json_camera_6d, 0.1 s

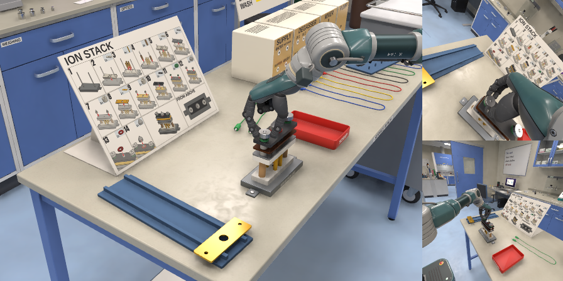R 114 -21 1018, -1 87 50, -93 -19 32, 21, tips 14 27 125, 25 63 126, 6 64 125, -10 43 56, -22 42 51. Base. Camera 636, 0 -87 -50
{"arm": {"position": [0.114, -0.021, 1.018], "rotation": [-0.370, 0.458, -0.808, -0.929, -0.190, 0.317], "gripper": 0.021, "thumb": [0.014, 0.027, 0.125], "index": [0.025, 0.063, 0.126], "middle": [0.006, 0.064, 0.125], "ring": [-0.010, 0.043, 0.056], "little": [-0.022, 0.042, 0.051]}, "base": [0.000, 0.000, 0.000]}

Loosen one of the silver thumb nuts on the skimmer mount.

{"arm": {"position": [0.114, -0.021, 1.019], "rotation": [-0.554, 0.410, -0.724, -0.832, -0.282, 0.477], "gripper": 0.026, "thumb": [0.014, 0.025, 0.125], "index": [0.024, 0.066, 0.126], "middle": [0.006, 0.067, 0.125], "ring": [-0.010, 0.043, 0.056], "little": [-0.022, 0.042, 0.051]}, "base": [0.000, 0.000, 0.000]}
